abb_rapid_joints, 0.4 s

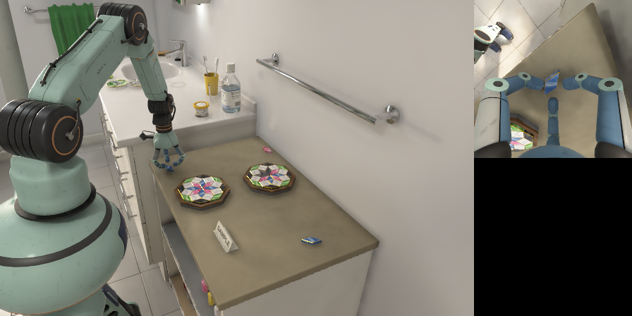R joints -49 58 93 -8 26 33, 332 405 19, 0 0 -100, 92 39 0, 33, tips 0 -25 132, 21 12 132, -21 13 132. Torso joints 319. Base. Camera 73 -761 732, 37 78 -51, 90 -43 -1
MoveAbsJ [-49.3,58.2,93.5,-7.7,25.9,33.4], vmax, fine, tool0;
g_MoveTo 33.1;
Set_thumb [0.0,-24.5,132.5];
Set_index [21.2,12.2,132.5];
Set_middle [-21.2,12.6,132.2];
Set_torso [318.7];
Set_base [0.0,0.0,0.0];

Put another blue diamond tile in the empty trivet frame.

MoveAbsJ [-49.1,59.3,92.9,-7.9,25.3,32.6], vmax, fine, tool0;
g_MoveTo 33.5;
Set_thumb [0.0,-25.1,132.5];
Set_index [21.8,12.3,132.4];
Set_middle [-21.3,12.6,132.1];
